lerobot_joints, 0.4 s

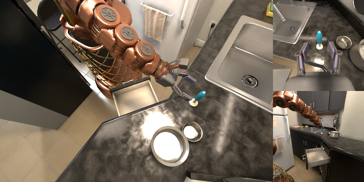R joints 2 10 31 20 13 8 -83, 729 -209 1016, 84 22 -50, 26 -97 0, 63. Torso joints 553. Camera 707 -469 1466, -28 29 -91, 81 58 -6
{"j1.pos": 2.4, "j2.pos": 9.6, "j3.pos": 31.0, "j4.pos": 20.5, "j5.pos": 12.9, "j6.pos": 7.7, "j7.pos": -83.2, "grip.pos": 66, "t1.pos": 553.2}

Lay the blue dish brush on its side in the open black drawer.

{"j1.pos": -6.5, "j2.pos": 11.5, "j3.pos": 32.9, "j4.pos": 17.5, "j5.pos": 15.6, "j6.pos": 8.5, "j7.pos": -84.7, "grip.pos": 66, "t1.pos": 553.3}
